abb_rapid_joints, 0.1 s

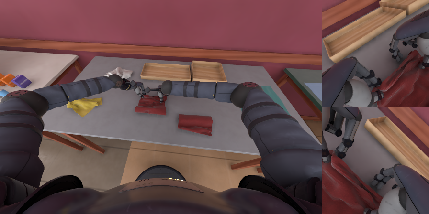R joints 75 17 -100 82 40 -57 77, 611 3 16, 0 5 -100, 99 13 1, 48, tips 14 15 124, 23 78 125, 7 78 125, -10 40 66, -21 39 60. L joints 75 40 -97 82 87 -31 22, 614 119 35, -13 -31 -94, -91 41 -1, 0, tips 15 -36 125, 24 -49 125, 8 -49 126, -10 -43 56, -22 -42 51. Torso joints 683. Base. Head 0 54. Camera 122 0 584, 58 0 -81, 0 -100 0
T_ROB_R: MoveAbsJ [74.9,17.3,-99.5,82.3,39.9,-57.4,77.1], vmax, fine, tool0;
T_ROB_R: g_MoveTo 47.6;
T_ROB_R: Set_thumb [14.2,15.2,124.1];
T_ROB_R: Set_index [23.5,77.8,125.3];
T_ROB_R: Set_middle [6.5,77.8,125.3];
T_ROB_R: Set_ring [-9.8,40.1,66.1];
T_ROB_R: Set_little [-21.4,38.8,59.7];
T_ROB_L: MoveAbsJ [74.8,40.3,-96.8,81.7,86.8,-30.8,21.6], vmax, fine, tool0;
T_ROB_L: g_MoveTo 0.0;
T_ROB_L: Set_thumb [14.7,-35.7,125.2];
T_ROB_L: Set_index [24.4,-48.5,124.9];
T_ROB_L: Set_middle [7.6,-49.4,126.5];
T_ROB_L: Set_ring [-9.9,-42.7,55.6];
T_ROB_L: Set_little [-21.9,-41.8,50.7];
Set_torso [682.7];
Set_base [0.0,0.0,0.0];
Set_head [0.0,54.4];

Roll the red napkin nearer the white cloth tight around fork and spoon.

T_ROB_R: MoveAbsJ [74.5,17.8,-99.6,83.4,39.2,-57.8,77.8], vmax, fine, tool0;
T_ROB_R: g_MoveTo 37.5;
T_ROB_R: Set_thumb [15.2,20.0,124.1];
T_ROB_R: Set_index [23.5,72.9,125.3];
T_ROB_R: Set_middle [6.5,72.9,125.3];
T_ROB_R: Set_ring [-9.9,40.5,65.3];
T_ROB_R: Set_little [-20.9,38.8,59.3];
T_ROB_L: MoveAbsJ [74.8,40.3,-96.8,81.6,86.9,-30.8,21.5], vmax, fine, tool0;
T_ROB_L: Set_thumb [15.7,-50.3,120.7];
T_ROB_L: Set_index [22.5,-42.8,122.5];
T_ROB_L: Set_middle [5.9,-41.9,122.6];
T_ROB_L: Set_ring [-10.2,-42.2,56.1];
T_ROB_L: Set_little [-21.3,-41.3,51.1];
